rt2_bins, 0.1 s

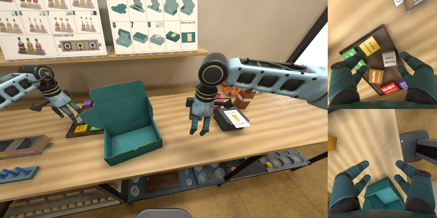R 408 -127 158, -1 -1 -100, -99 14 1, 57, tips 19 -36 131, 19 36 131, -19 36 131, -19 -36 131. L 522 471 91, -2 -1 -100, 36 93 -2, 75, tips 19 45 131, 19 -45 131, -19 -45 131, -19 45 131. Base. Head 0 43. Camera 137 1 496, 73 0 -68, 0 -100 0

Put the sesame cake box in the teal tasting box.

0 128 128 128 128 128 128 126 128 128 128 128 128 128 128 128 128 128 128 128 133 130 126 128 128 134 85 128 128 128 128 128 128 128 128 128 128 128 128 128 128 128 128 128
